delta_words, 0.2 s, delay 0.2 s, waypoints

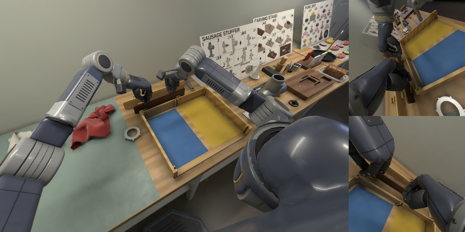R -13 453 527, 0 100 0, -50 0 87, 0, tips 12 43 122, 21 53 124, 4 57 126, -12 58 122, -28 60 110. L -129 451 458, 0 100 1, -85 0 -52, 0, tips 14 -56 117, 21 -48 122, 4 -52 123, -12 -58 122, -27 -59 109. Base. Head -30 50. Camera 1436, 0 77 64, 100 0 0

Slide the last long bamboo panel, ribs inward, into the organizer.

R right 43 up 7 away 23 tipaway 0 open 19t503485502i500510501m500507500r500507500l500507500 L left 1 up 6 away 1 tipaway 0 open 17t501527508i500484503m500489502r500494500l500493500 B500500500
